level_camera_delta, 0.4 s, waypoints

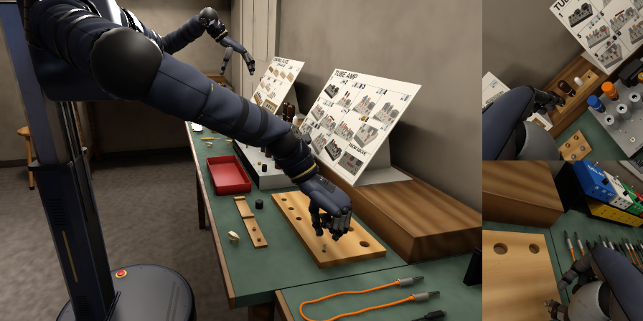R 183 385 532, 0 100 0, 90 0 -44, 8, tips 15 31 124, 15 63 126, 6 43 74, -10 40 66, -21 39 60. L -17 137 1246, 0 100 0, -100 0 -6, 96, tips 15 12 123, 21 -106 124, 4 -106 125, -13 -107 122, -28 -104 102. Base. Camera 450, 0 38 92, 100 0 0

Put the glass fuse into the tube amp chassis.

R496526496500501500501t500499500i500501500m500500500r500500500l500500500 L500500500 B500500500
